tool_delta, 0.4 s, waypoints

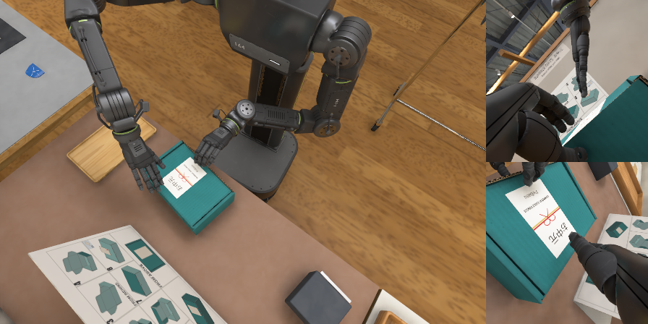R -245 740 323, -34 94 -5, 67 20 -72, 24, tips 47 87 62, 22 118 84, 4 128 86, -15 122 82, -34 103 72. L -80 779 364, -43 61 -66, 38 79 48, 28, tips 13 -19 105, 17 -60 105, 3 -59 105, -10 -60 102, -23 -62 92. Base. Camera 861, 5 91 42, 100 -6 0

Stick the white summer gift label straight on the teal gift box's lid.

R499500500500500500499t499500501i501502497m500500500r500500500l500499500 L499480518501500500501t500500500i500500500m500500500l500500500 B500500500
